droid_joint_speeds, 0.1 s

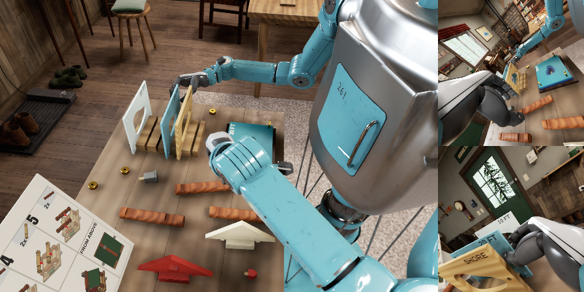R joints 2 21 27 79 102 -51 -8, 487 -389 106, 49 84 -22, 87 -50 4, 12, tips 15 33 124, 21 61 125, 4 61 125. L joints 69 40 -67 108 91 -56 -24, 432 45 232, 2 -19 -98, -12 97 -19, 43, tips 15 -18 124, 21 -76 125, 4 -76 125. Torso joints 356. Base. Camera 525 466 748, -14 -68 -72, -98 20 1

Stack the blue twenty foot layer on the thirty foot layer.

[0.09, 0.08, -0.02, -0.16, 0.06, -0.16, -0.08, 0.94, 0.001, 0.020, 0.000, 0.000, -0.020, 0.000, 0.000, -0.020, 0.000, 0.00, 0.00, 0.00, 0.00, 0.00, 0.00, 0.00, 0.56, 0.000, 0.000, 0.000, 0.000, 0.000, 0.000, 0.000, 0.000, 0.000, 0.000, 0.000, 0.000, 0.00]
